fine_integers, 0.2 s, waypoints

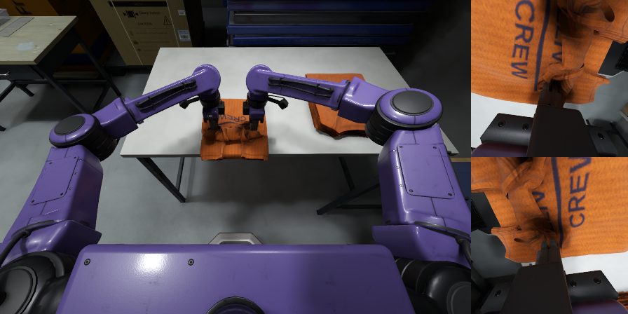R 566 -71 50, 0 0 -100, 100 0 0, 5. L 568 84 50, 0 0 -100, -100 1 0, 4. Base. Head 0 60. Camera 116 0 588, 50 0 -87, 0 -100 0
56556,-7144,4997,22239,22183,-57,451,56787,8447,5002,-22120,22256,-19,364,0,0,0,12,10491

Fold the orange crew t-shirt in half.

56405,-7293,5480,22174,22119,87,0,56636,8598,5536,-22056,22190,-161,0,-12,0,0,15,10491
